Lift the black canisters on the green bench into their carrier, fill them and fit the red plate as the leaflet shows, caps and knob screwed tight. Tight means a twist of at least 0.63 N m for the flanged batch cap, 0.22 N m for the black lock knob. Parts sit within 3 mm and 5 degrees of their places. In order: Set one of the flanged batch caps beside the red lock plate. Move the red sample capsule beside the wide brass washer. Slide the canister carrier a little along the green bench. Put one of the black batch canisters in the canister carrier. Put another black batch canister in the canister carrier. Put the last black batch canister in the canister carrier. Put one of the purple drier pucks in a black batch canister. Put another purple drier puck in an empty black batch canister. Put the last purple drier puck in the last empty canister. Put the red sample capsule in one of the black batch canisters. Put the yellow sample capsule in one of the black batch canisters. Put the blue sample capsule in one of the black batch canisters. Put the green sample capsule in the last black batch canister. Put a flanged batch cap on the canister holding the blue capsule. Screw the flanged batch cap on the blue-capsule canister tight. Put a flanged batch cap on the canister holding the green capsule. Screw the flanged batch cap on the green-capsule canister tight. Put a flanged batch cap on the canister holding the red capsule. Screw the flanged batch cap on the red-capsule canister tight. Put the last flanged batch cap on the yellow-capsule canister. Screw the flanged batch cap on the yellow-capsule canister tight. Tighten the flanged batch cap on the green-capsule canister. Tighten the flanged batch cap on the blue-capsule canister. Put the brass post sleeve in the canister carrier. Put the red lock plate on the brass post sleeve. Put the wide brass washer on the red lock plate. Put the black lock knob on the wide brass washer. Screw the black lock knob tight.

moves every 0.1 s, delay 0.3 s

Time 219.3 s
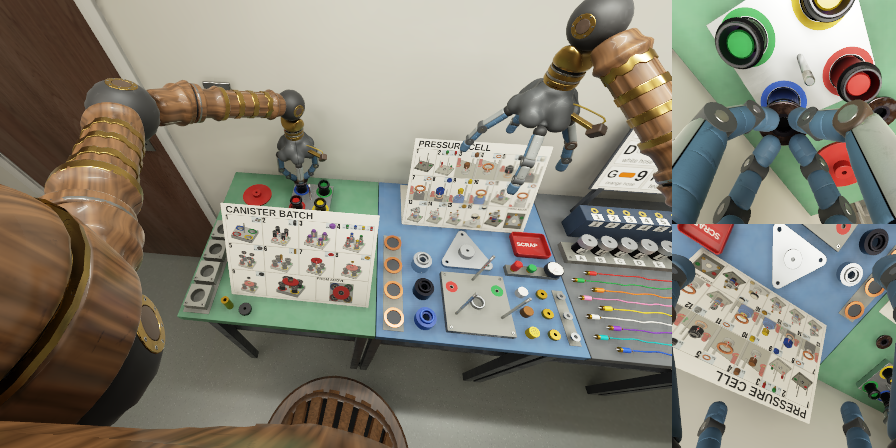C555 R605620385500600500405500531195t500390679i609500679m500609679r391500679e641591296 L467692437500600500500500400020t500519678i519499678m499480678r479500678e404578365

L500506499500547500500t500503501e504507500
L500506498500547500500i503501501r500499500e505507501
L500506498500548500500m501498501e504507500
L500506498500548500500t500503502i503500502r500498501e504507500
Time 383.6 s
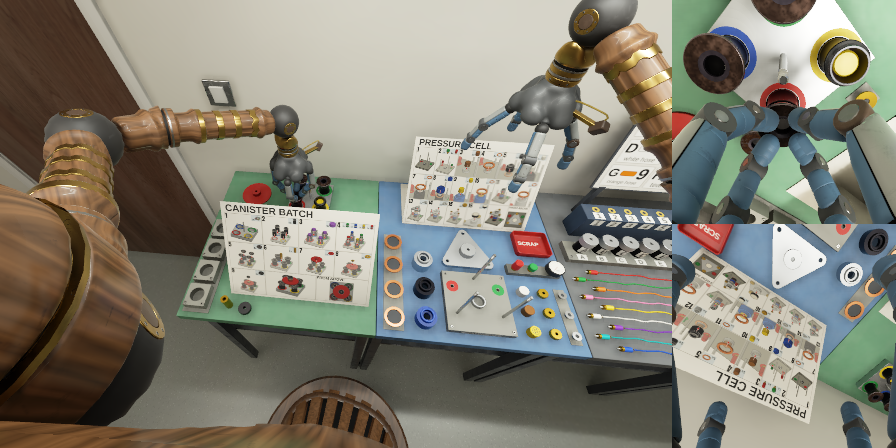C555 R605619385500600500405500531195t500390679i609500679m500609679r391500679e641589296 L464690417500600500595500470020t500520678i519499678m500480678r481501678e387584356

L500507499500547500500i503501502m501499501e505499503
L499507499500547500500m502498501r498498502e505500503
L499507499500547500500i504501502r498498502e505500503
L500507500501547500500t500503502e505500503
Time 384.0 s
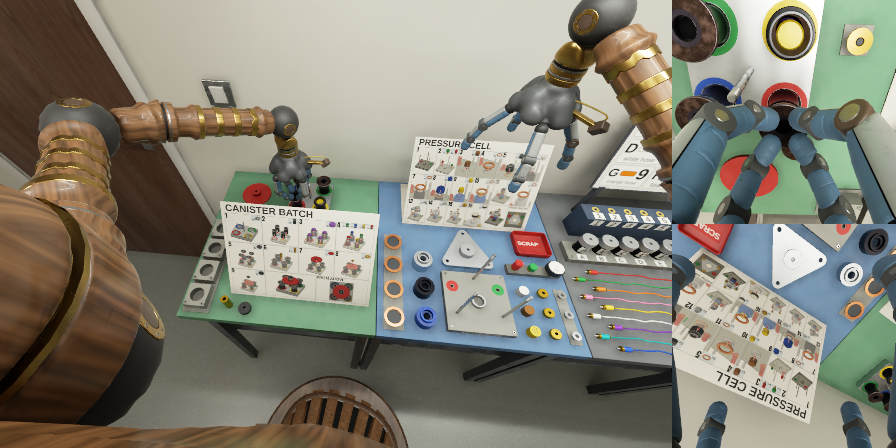C555 R605619385500600500405500531195t500390679i609500679m500609679r391500679e641589296 L465690417500600500551500414019t500520678i519500678m499481678r480501678e388580357

L500507500501547500500r497497502e505499503
L500507500500547500500i504501501m501498501e507500504
L500508500500547500500e506502503
L500508500501547500500m500498501r496497501e504502502
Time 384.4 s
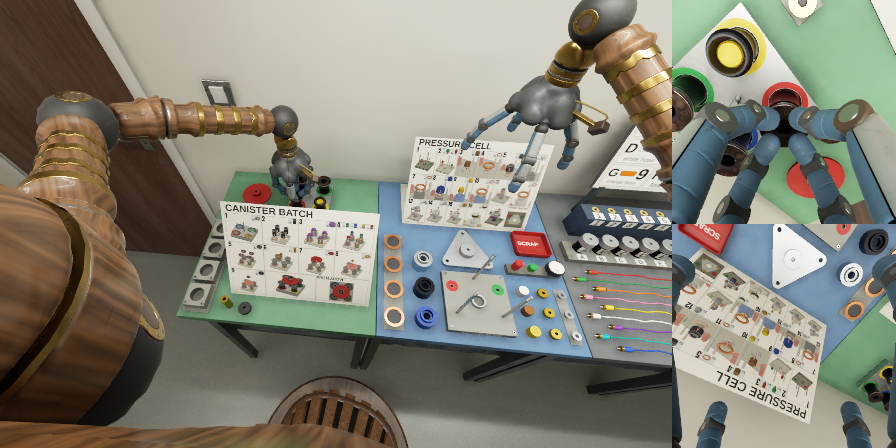C555 R605619385500600500405500531195t500390679i609500679m500609679r391500679e641589296 L464690417500600500483500401021t500520679i520500679m500480679r481501679e389578358

L500508500501547499500m500497501e504502502
L500508500501547499500e504502502
L500508500501547499500i503499501e504503502
L501508500501547499500i502499501r497500501e504504502
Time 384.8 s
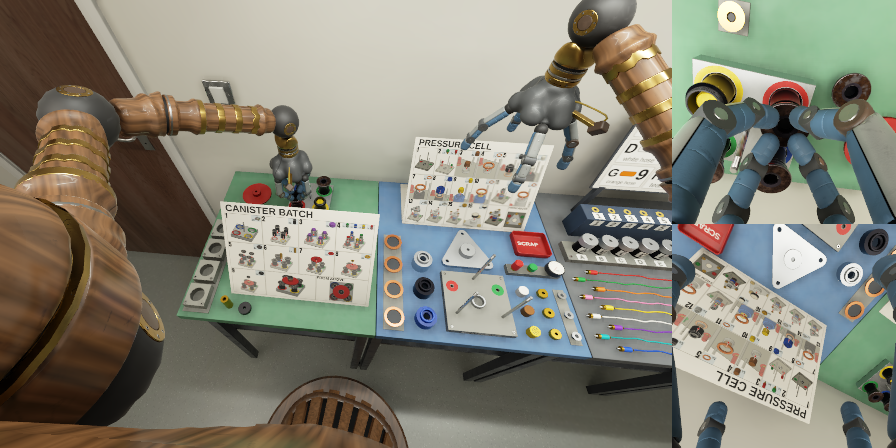C555 R605619385500600500405500531195t500390679i609500679m500609679r391500679e641589297 L464690417499600500423499436021t500521679i521501679m501480679r480499679e389576359

L501508500500547499500e504502502
L501508500500547499500i501498501m499497501r498501501e503503501
L501507500500547498500t500501501e504504502
L501507500500547498500i500498501e504504502
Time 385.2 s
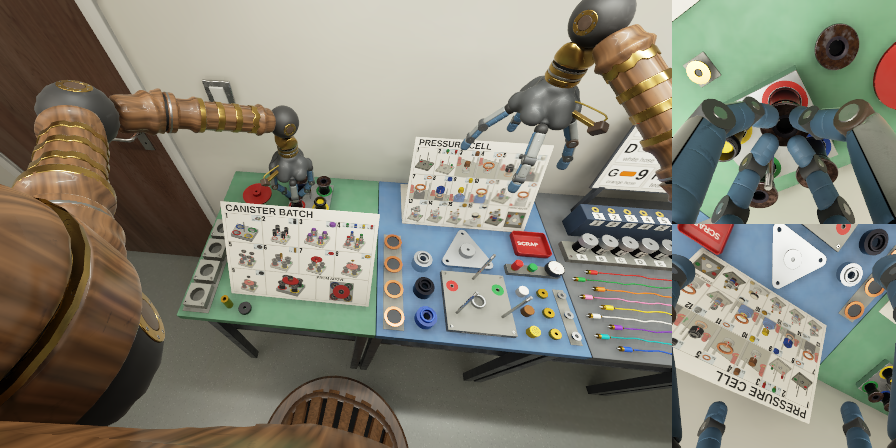C555 R605619385500600500405500531195t500390679i609500679m500609679r391500679e641589297 L464690417499600500400499502021t500521679i522501679m501480679r479498679e390574360

L502507499501547499500t500502501m499498501r498501501e504503502
L502507499501547499500i499499501e503504501
L502507499500547499500m499498502r498501502e503505501
L501507499500547499500e503505501
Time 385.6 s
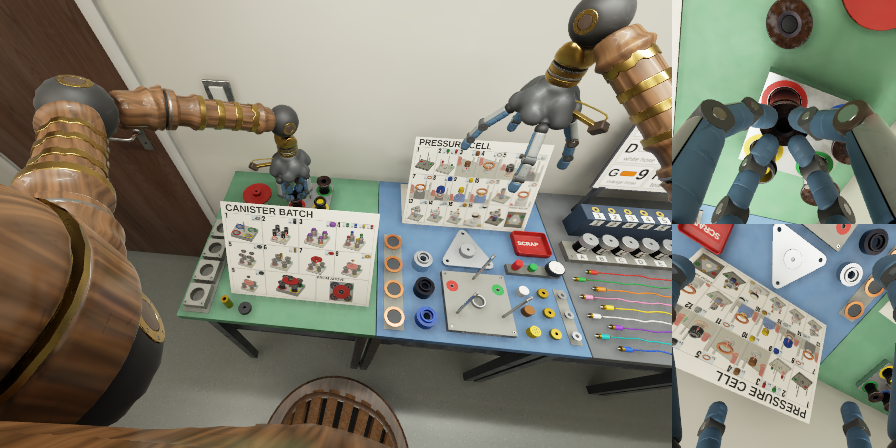C555 R605619385500600500405500531195t500390679i609500679m500609679r391500679e641589296 L464690417499600499425500566021t500519679i522500679m500479679r480499679e391572360

L501507499500547499500e503504501
L501505499500547499500t500503501i499502501m500498501e504503502
L501503499500538499500e504501502
L501501499500504499500i500503501
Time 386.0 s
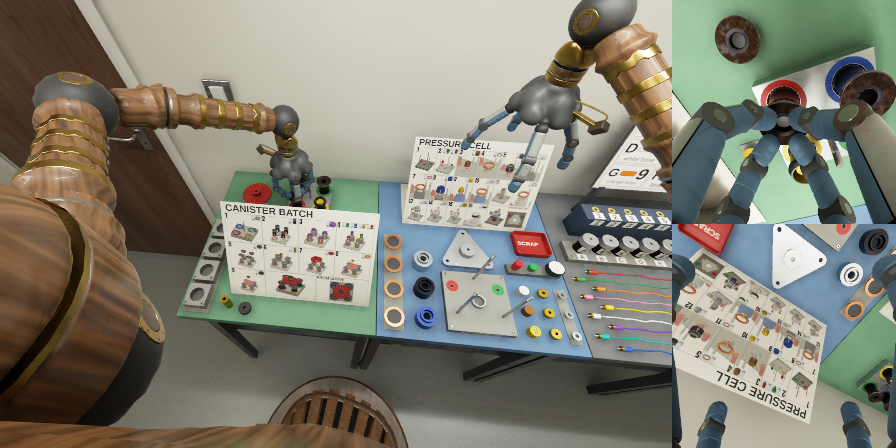C555 R605619385500600500405500531195t500390679i609500679m500609679r391500679e641589296 L464690417499600500486500599021t500520679i521498679m499479679r480501679e391572360

L501499498500471499500i501504501m501499501r497499501
L500498498501457499500t500501501i501504500m501500500e500503500
L499499498501454500500t500499500m500502499
L500499498500454500500i501500500m500502499r500500499e504504502
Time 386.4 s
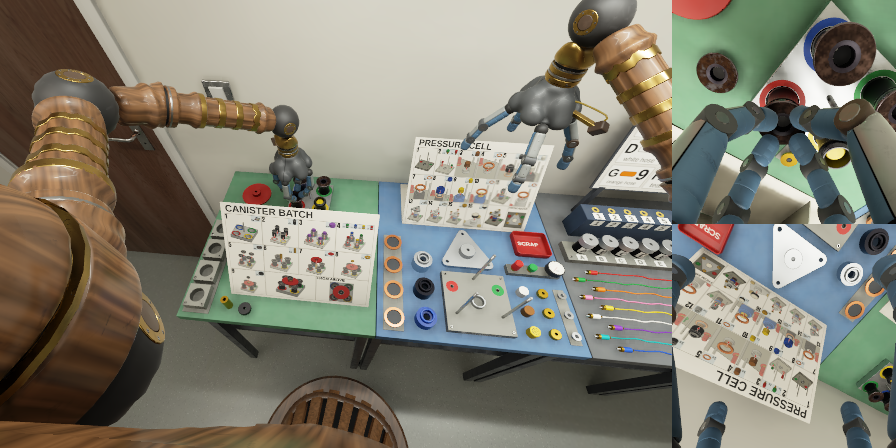C555 R605619385500600500405500531195t500390679i609500679m500609679r391500679e641589295 L464690416500600499512501599024t500522679i520499680m499478680r479500680e391572359

L501499498500455500500t500498499i500498499r502500499
L501499499500455500500e504504502
L500500499500455500500
L500499499500455500500e504505502
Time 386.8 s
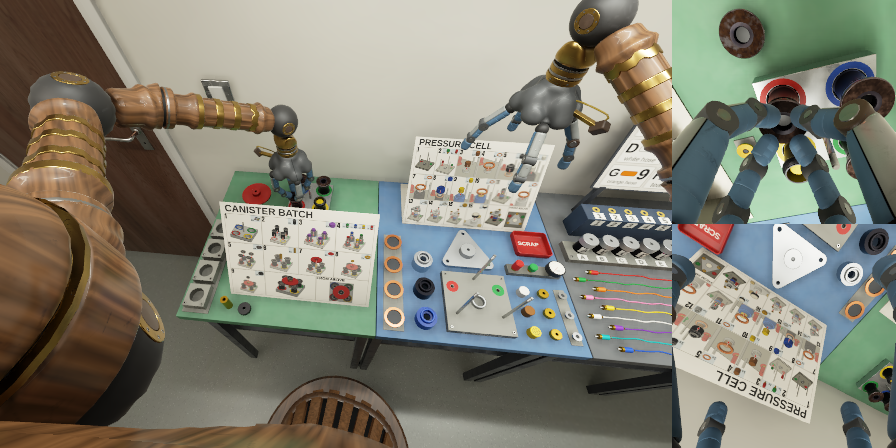C555 R605619385500600500405500531195t500390679i609500679m500609679r391500679e641589295 L464690416500600500445500584023t500522680i521502680m500479679r478500679e390572358

L500499499500454500500
L501498499500454500500e503505501
L500499498500455500500
L500499498500455500500e504505502
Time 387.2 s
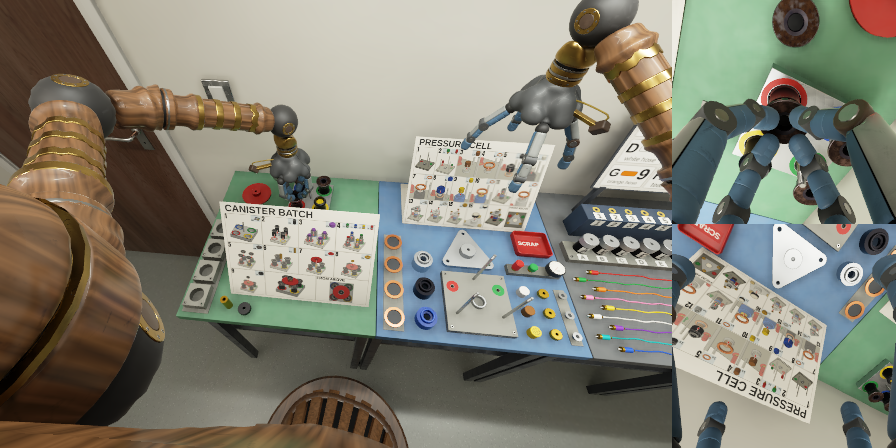C555 R605619385500600500405500531195t500390679i609500679m500609679r391500679e641589295 L464690416500600500404500528022t500521679i520500679m500480679r479500679e389573358

L500500499500454500500
L501499499500455500500e503505501
L501500498500455500500e500515498
L501499498500454500500e495541490
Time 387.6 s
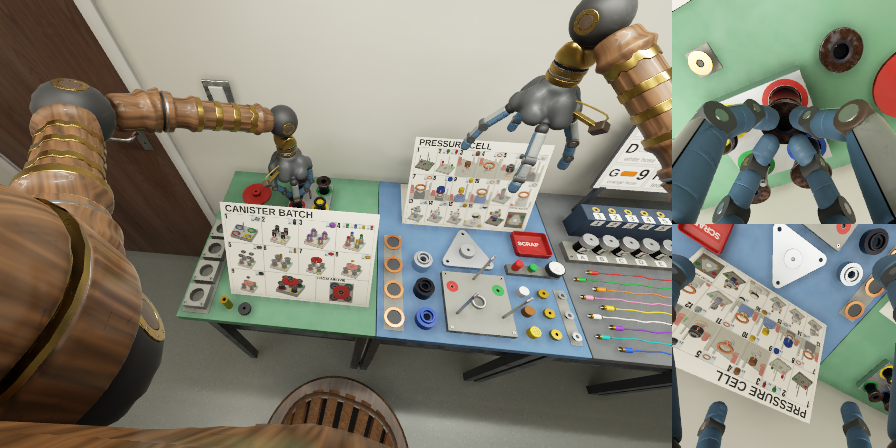C555 R605619385500600500405500531195t500390679i609500679m500609679r391500679e641589295 L464689416500600500409500458022t500521679i520500679m500480679r479500679e389574358

L500500499500453500500e494549486
L499500499501452500500
L499500499501452501500e503517497
L501499499500453500500e505511500
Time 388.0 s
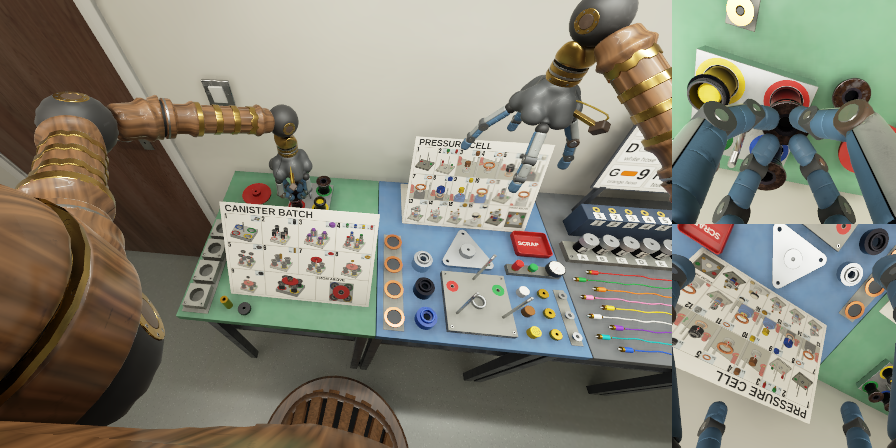C555 R605619385500600500405500531195t500390679i609500679m500609679r391500679e641589295 L464689416500600500459500409022t500521679i520500679m500480679r479500679e386587353

L501499499500453500500
L500499499500452500500e504512499
L500499498500452500500
L500499498500459500500
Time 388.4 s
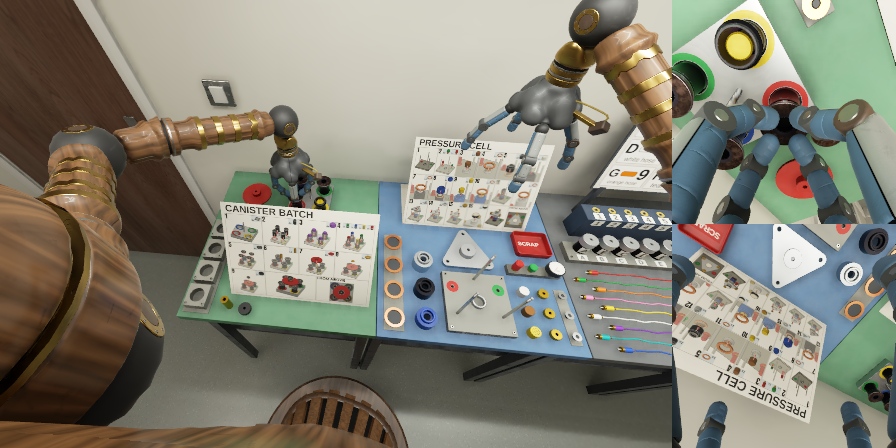C555 R605619385500600500405500531195t500390679i609500679m500609679r391500679e641589295 L464690416500600500531500405022t500521679i520500679m500480679r479500679e386593352

L500499499501477500500e505504502
hold
hold
hold
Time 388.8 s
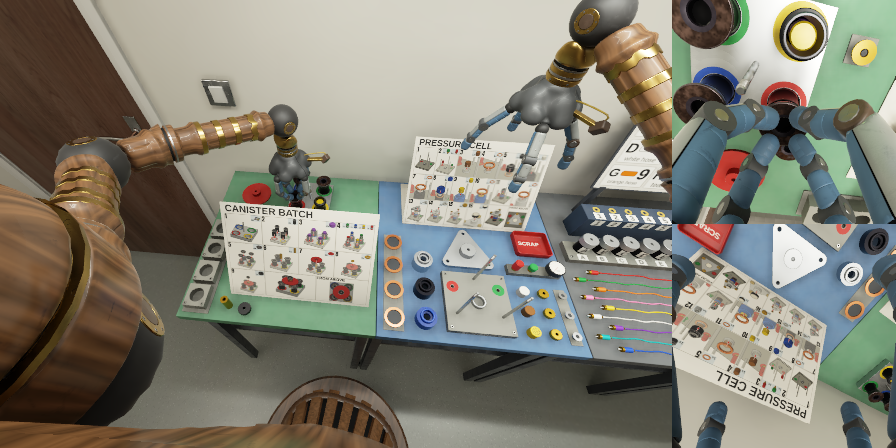C555 R605619385500600500405500531195t500390679i609500679m500609679r391500679e641589295 L464690416500600500582500443022t500521679i520500679m500480679r479500679e386597350

L501499498500480500500
L501499498500459500500
L500501499500453500500e507516498
L500504499500453500500
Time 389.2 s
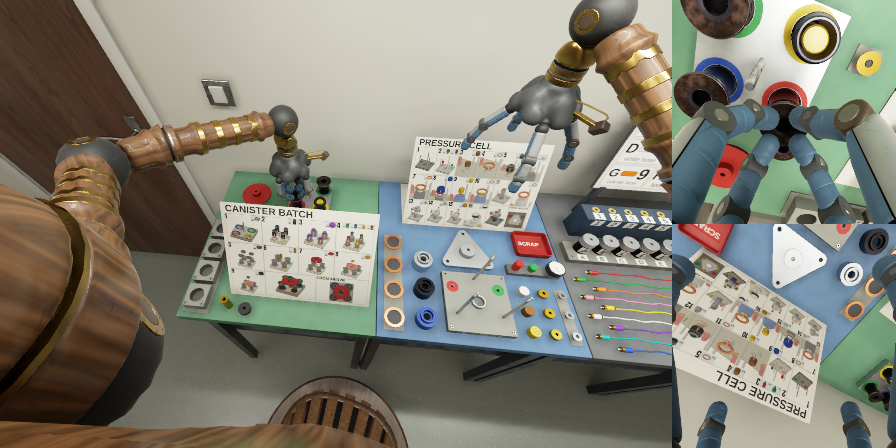C555 R605619385500600500405500531195t500390679i609500679m500609679r391500679e641589295 L464690416500600500586500449022t500521679i520500679m500480679r479500679e386598350

L500505499500478500500
L500506498500517501500e505496505
L500507498500542501500e504488508
L500507499500549500500m500499500e503489507
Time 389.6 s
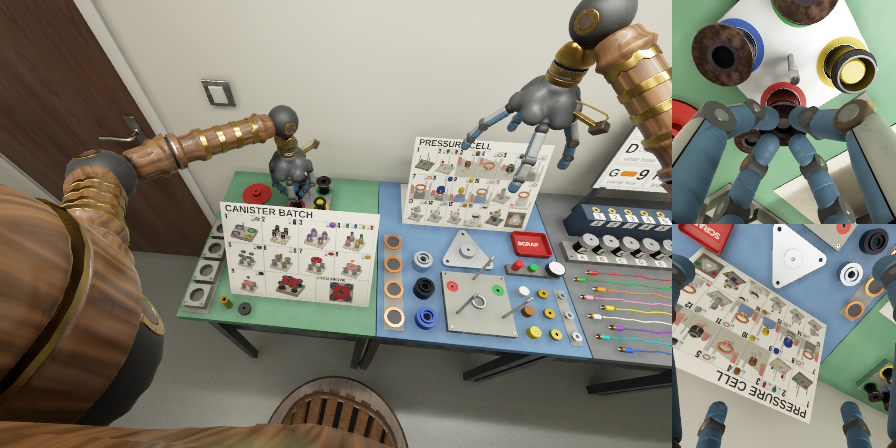C555 R605619385500600500405500531195t500390679i609500679m500609679r391500679e641589296 L464690416500600500599500513020t500520679i520500679m501481679r480499679e386604348

L500507499500549500500m500498501e503489507
L500507499500549500500i501501501e503490506
L499507499500549500500t500502501r499500501e504491506
L499507499500549500500m501498501e504493505
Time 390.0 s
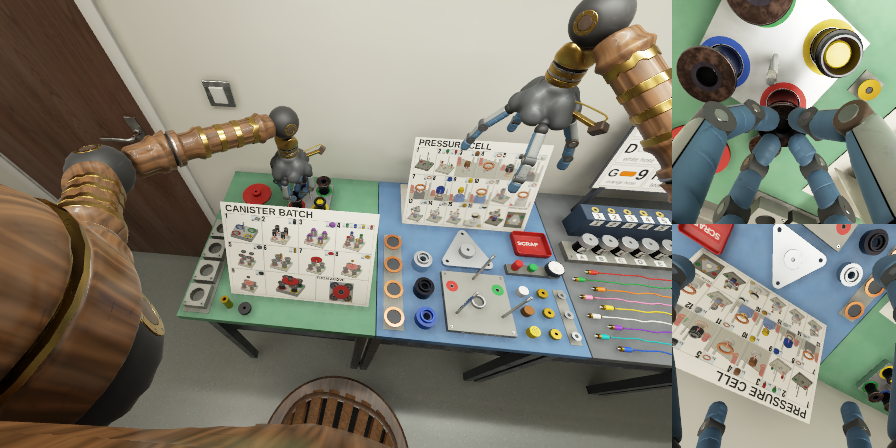C555 R605619385500600500405500531195t500390679i609500679m500609679r391500679e641589296 L464690417500600500590500456019t500519678i519499678m500481678r480500678e386598351

L499507499500549500500i502501501e504493505
L500507500501549500500m502497501r498499501e504492505
L500507500501549500500t500503502i503501502m502497502e504492505
L500507500500549500500e505494505
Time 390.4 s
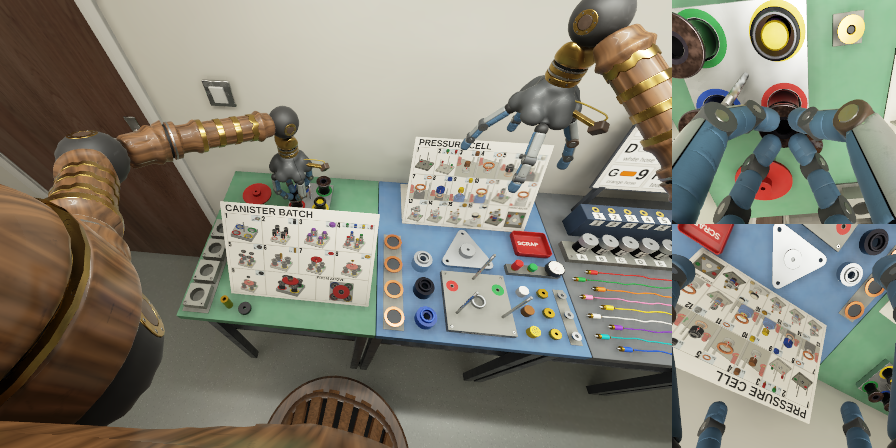C555 R605619385500600500405500531195t500390679i609500679m500609679r391500679e641589296 L464690417500600500536500407019t500519678i519500678m499481678r481501678e386592353

L499507499500548500500i504501502r498498502e505497504
L499507499501547500500m502496502r498498502e504495504
L499507500501547500500e505488506
L500507500500547500500i504500502e507488507
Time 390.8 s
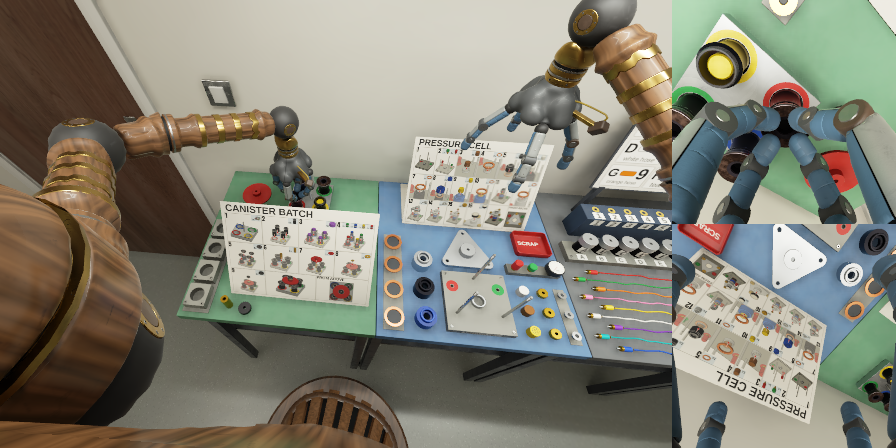C555 R605619385500600500405500531195t500390679i609500679m500609679r391500679e641589296 L465690417500600500464500407019t500520678i519500678m500481678r480501678e387588355

L500507500500547500500i504499502r497498502e507496505
L500507500501547499500m500496502r496498502e503499502
L500507500501547499500i504498502e504498503
L500508500500547499500m499496502e506499504
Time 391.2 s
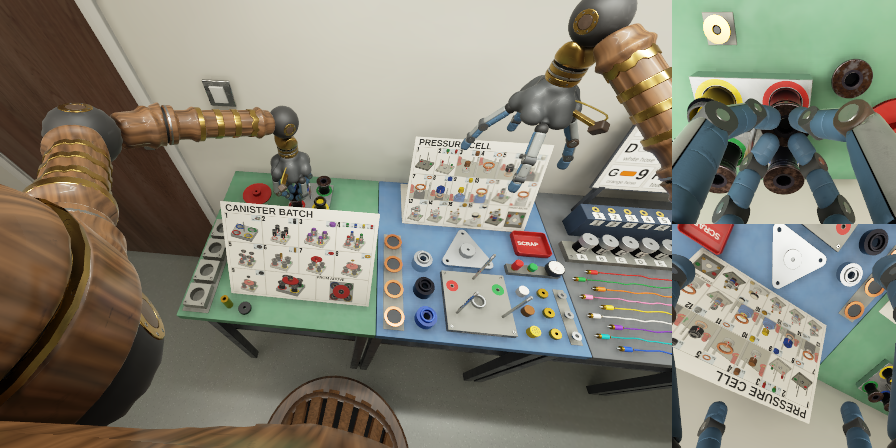C555 R605619385500600500405500531195t500390679i609500679m500609679r391500679e641589297 L464690417500600500412499452020t500520679i520501679m501481679r481501679e388582357

L501508500500547500500r495498502e506500503
L501508500501547500500t500503502e506502503
L501508499500547499500e504501502
L500508499500547499500m499496502e505501503
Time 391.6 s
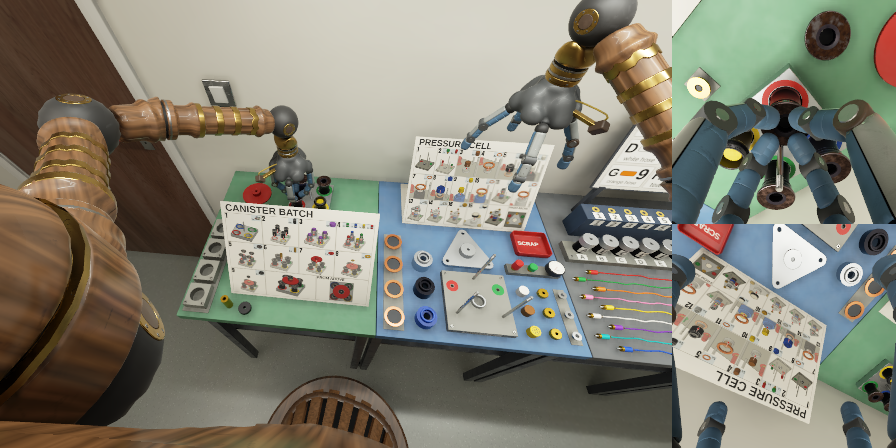C555 R605619385500600500405500531195t500390679i609500679m500609679r391500679e641589297 L464690417500600499402500521020t500520679i520501679m501480679r481500679e389579358

L501508499500547499500r495499502e504502502
L501508499500547499500e506503503
L501508499501547500500r494499501e506503503
L502507499501547500500t500504502m498496501e506503503
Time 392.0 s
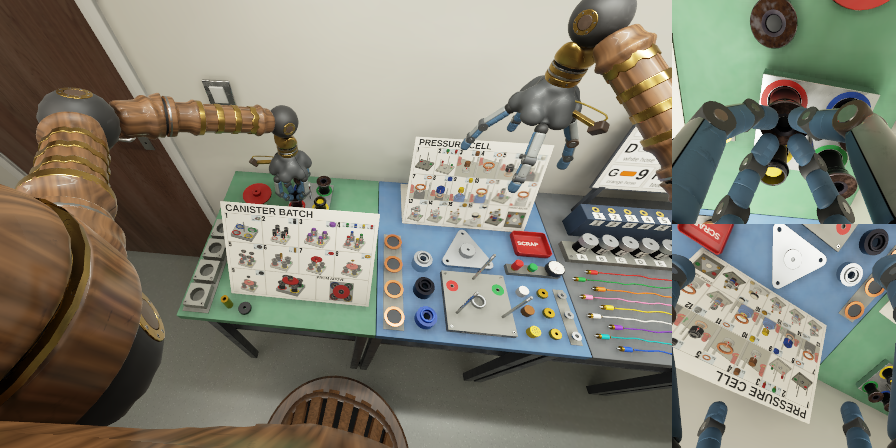C555 R605619385500600500405500531195t500390679i609500679m500609679r391500679e641589296 L464690417500600499439501580020t500519679i521499679m501480679r481499679e389577358

L502505499500547499500t500505502r495500501e505501503
L502503499500536499500r497501502e505500503
L502500498500501499500
L501498498500469499500i502502501m499498501r499501501
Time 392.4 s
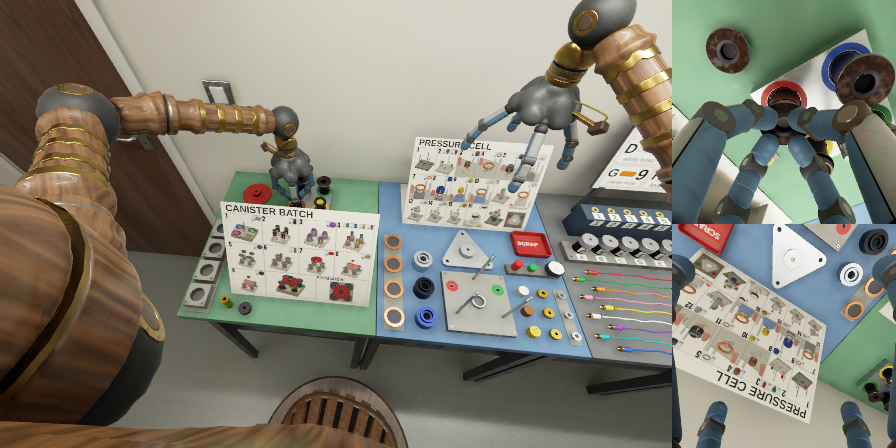C555 R605619385500600500405500531195t500390679i609500679m500609679r391500679e641589296 L464691417499600500506500600020t500519679i521499679m501479679r478498679e390575359

L500499498500456500500m500502500e501504500
L500499498500454500500t500501500i499501499m501503499r502501499
L500499498500454500500i498500499m501503499r503501499
L500499499500454500500t500498499i498500499m501502499r503500499e499526495
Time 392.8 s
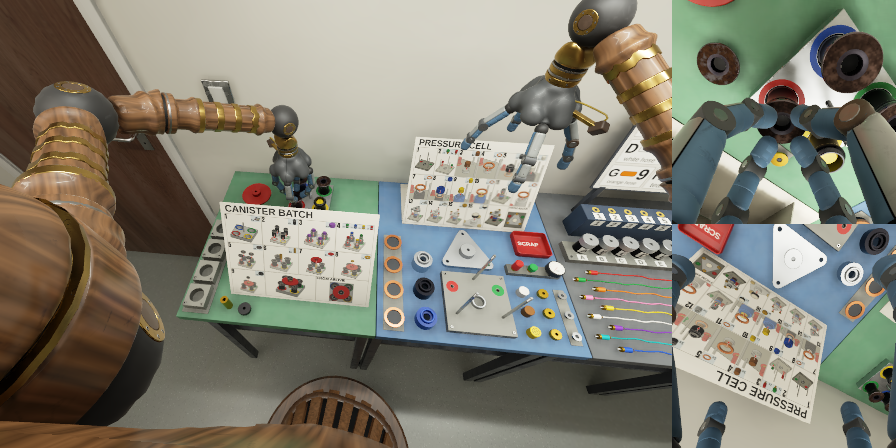C555 R605619385500600500405500531195t500390679i609500679m500609679r391500679e641589295 L464690416500600499494501600027t500523680i523500680m499476680r476499680e389575358

L500500499500455500500t500497499e498531493
L500501498500455500500t500497499
L500499499500455500500r501500500
L500499499500454500500e502509499
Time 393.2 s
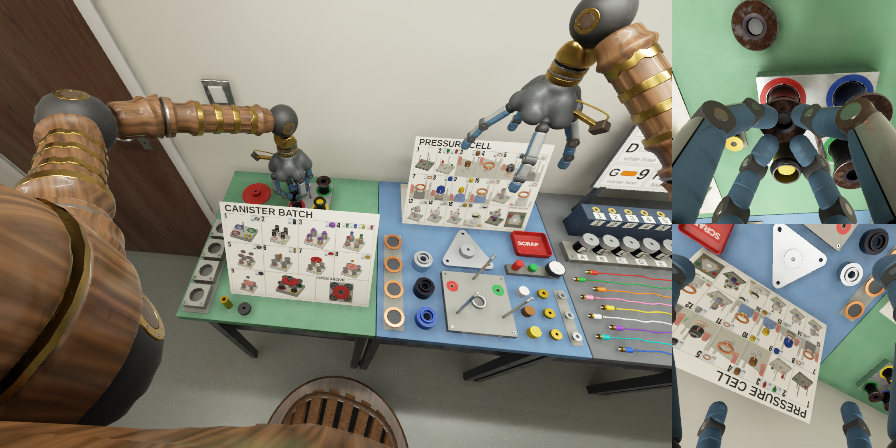C555 R605619385500600500405500531195t500390679i609500679m500609679r391500679e641589295 L464690416501600500430501571024t500523680i521500679m500479679r479500679e387584355

L501500499500454500500
L501499499500455501500
L500499498500455501500e504510500
L500499498500454500500
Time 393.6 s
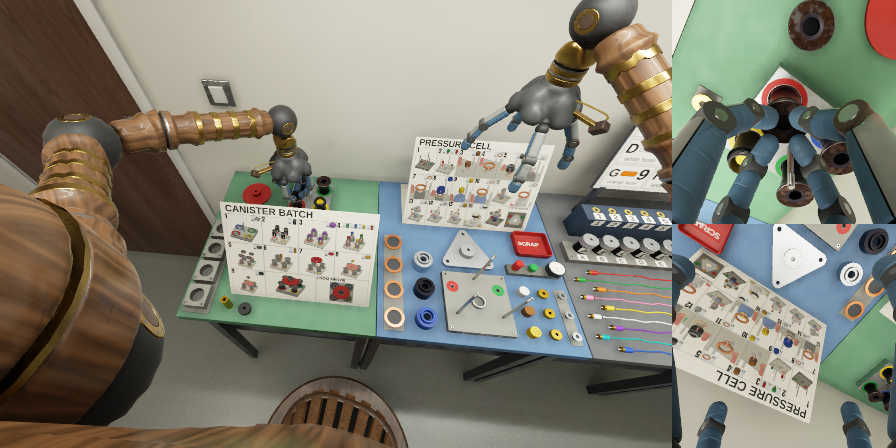C555 R605619385500600500405500531195t500390679i609500679m500609679r391500679e641589295 L464690416501600500400501508022t500521679i521500679m500479679r480500679e386588353

L501499499500453500500e503511498
L501500499500453500500
L500499499500453500500e504511499
L500500498501453500500
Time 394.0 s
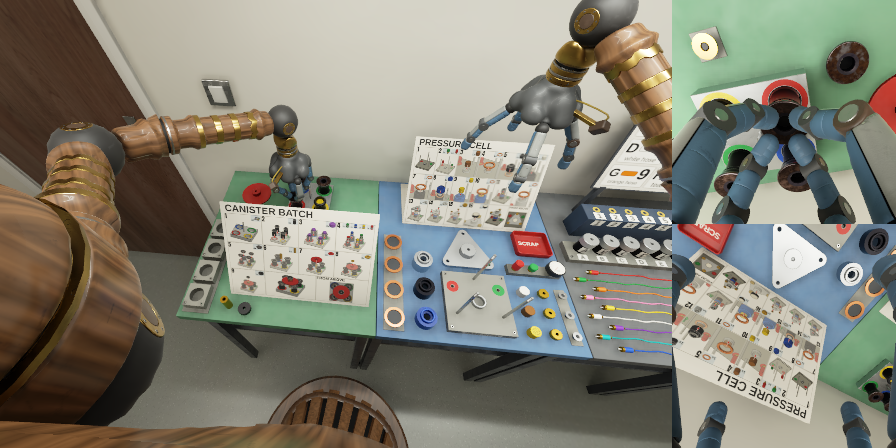C555 R605619385500600500405500531195t500390679i609500679m500609679r391500679e641589295 L464690416500600500419500441022t500521679i521500679m500479679r480500679e385592352

L500499499501452500500e504513498
L501499499500454500500
L500499499500469500500
hold
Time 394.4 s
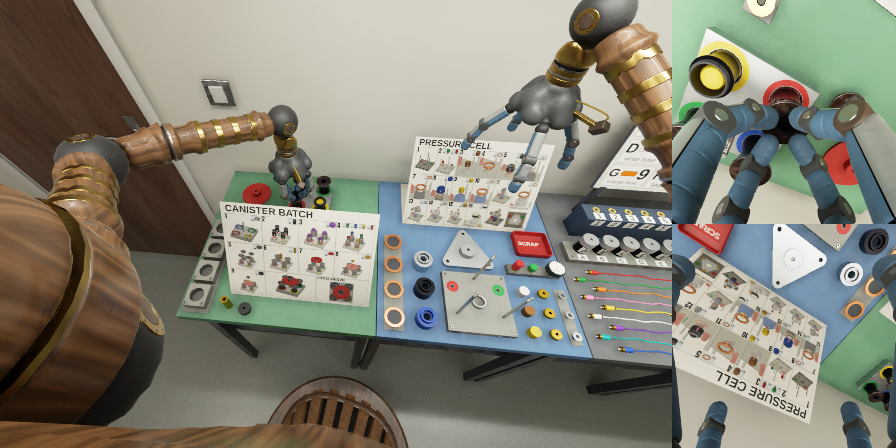C555 R605619385500600500405500531195t500390679i609500679m500609679r391500679e641589295 L464690416500600501480501402022t500521679i521500679m500479679r480500679e385598350

hold
L501499498500500500500
hold
L501499499500499500500
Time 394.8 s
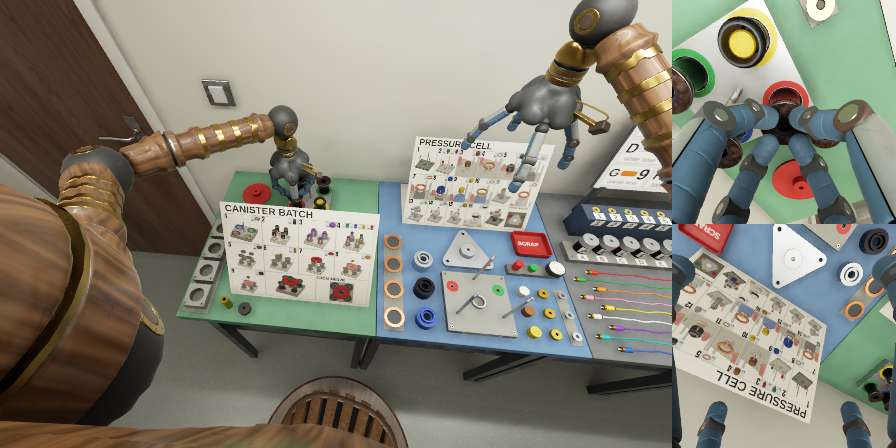C555 R605619385500600500405500531195t500390679i609500679m500609679r391500679e641589295 L464690416500600500517500401022t500521679i521500679m500479679r480500679e386600349

L500499499500484500500e505503502
L500499498500464500500
L500499498500455500500e506513498
L500499499500453500500
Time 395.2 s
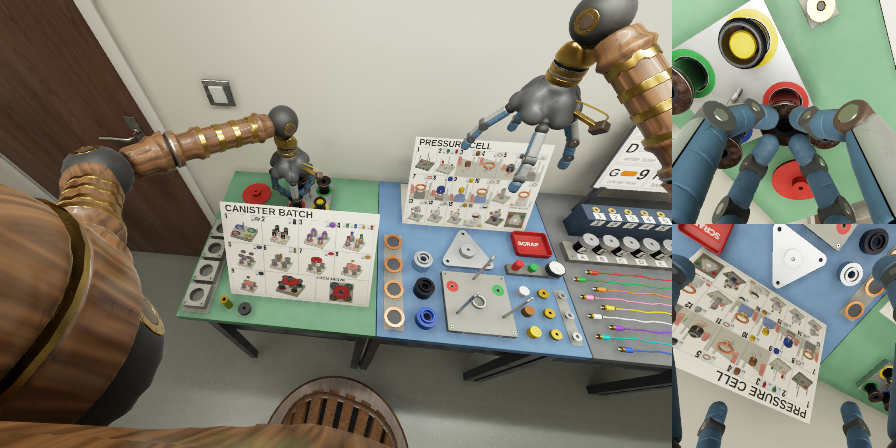C555 R605619385500600500405500531195t500390679i609500679m500609679r391500679e641589295 L464690416500600500521500402022t500521679i521500679m500479679r480500679e386601349

L500499499500452501500e508515498
L501500499500452501500
L501500499501452500500e508516497
L500502498501452500500
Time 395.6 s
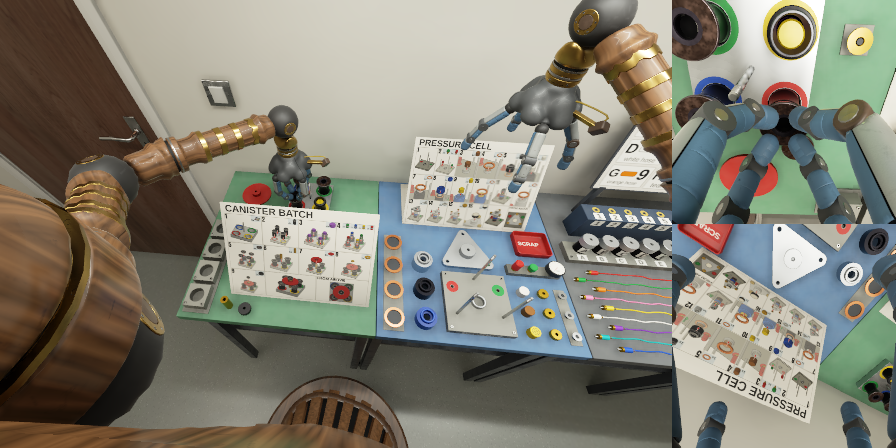C555 R605619385500600500405500531195t500390679i609500679m500609679r391500679e641589295 L464690416500600500579500439022t500521679i521500679m500479679r480500679e387608346

L500504498500460500500e508515497
L500505498500496501500e505502502
L500507499500532501500e502490507
L500507499500547500500e500486508
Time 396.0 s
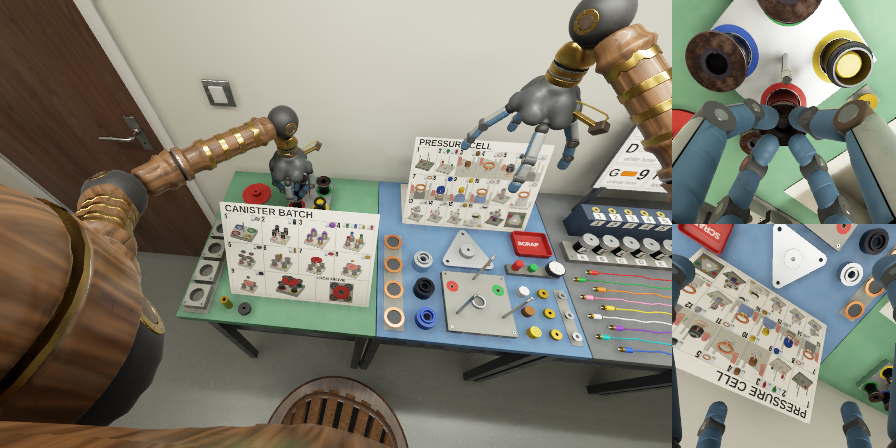C555 R605619385500600500405500531195t500390679i609500679m500609679r391500679e641589295 L464690416500600500600500507021t500520679i520500679m500480679r480500679e389615344

L500507499500549500500t500502501e500486508
L500507499500549500500r499500501e501487508
L500507500500550500500e501487508
L499507500500550500500t500503501i502501501m501499501r498500501e501487507
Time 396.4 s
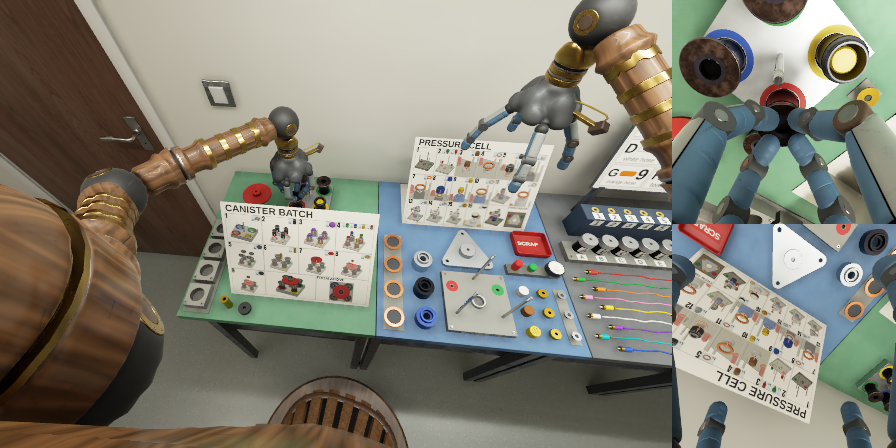C555 R605619385500600500405500531195t500390679i609500679m500609679r391500679e641589296 L464691417500600500593500464019t500519678i519499678m499480678r480500678e387609347

L499507499500549500500r498499501e501488506
L499507499500549500500t500503502e502489506
L500507499500549500500t500503502i503501502e503490506
L500507499501549500500m502498502r498497502e503490506
